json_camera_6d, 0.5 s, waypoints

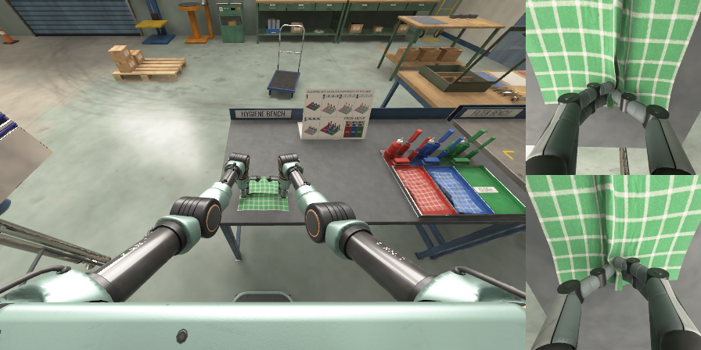R 98 92 886, -1 61 80, 1 -80 61, 2, tips 0 -7 144, 12 7 145, -12 17 147. L -91 90 887, 1 61 79, -1 79 -61, 0, tips 0 6 144, 12 -7 146, -12 -15 147. Base. Head 0 52. Camera 774, 0 -61 -79
{"right": {"position": [0.098, 0.092, 0.886], "rotation": [-1.000, -0.017, 0.000, 0.013, -0.795, 0.606], "gripper": 0.002, "thumb": [0.000, -0.007, 0.144], "index": [0.012, 0.007, 0.145], "middle": [-0.012, 0.017, 0.147]}, "left": {"position": [-0.091, 0.090, 0.887], "rotation": [1.000, 0.003, -0.017, -0.012, 0.794, -0.608], "gripper": 0.000, "thumb": [0.000, 0.006, 0.144], "index": [0.012, -0.007, 0.146], "middle": [-0.012, -0.015, 0.147]}, "base": [0.000, 0.000, 0.000], "head": [-0.001, 0.908]}

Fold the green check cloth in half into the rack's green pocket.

{"right": {"position": [0.098, 0.093, 0.882], "rotation": [-1.000, -0.018, -0.001, 0.014, -0.790, 0.613], "gripper": 0.000, "thumb": [0.000, -0.006, 0.144], "index": [0.012, 0.004, 0.144], "middle": [-0.012, 0.005, 0.144]}, "left": {"position": [-0.091, 0.089, 0.884], "rotation": [1.000, 0.002, -0.017, -0.012, 0.791, -0.612], "gripper": 0.000, "thumb": [0.000, 0.005, 0.143], "index": [0.012, -0.004, 0.145], "middle": [-0.012, -0.004, 0.144]}, "base": [0.000, 0.000, 0.000], "head": [-0.001, 0.910]}
